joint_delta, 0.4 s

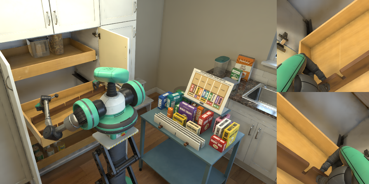R joints 43 31 -24 73 35 -57 5, 665 -291 1020, 19 1 -98, 98 11 19, 0, tips 15 39 123, 17 55 125, 7 45 63, -10 43 56, -22 42 51. L joints 40 32 -27 87 26 -76 28, 607 258 1019, 2 0 -100, -99 -11 -2, 0, tips 16 -39 123, 16 -54 125, 7 -45 62, -10 -43 56, -22 -42 51. Torso joints 379. Base. Camera -1028 777 2153, 61 -61 -50, -69 -73 4

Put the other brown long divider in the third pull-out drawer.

R409518515592413497620500t506537479i509463475m500500500r500500500l501499501 L537470487371545592389501t507463478i509538474m500500500r500501500l500500500 B500500500
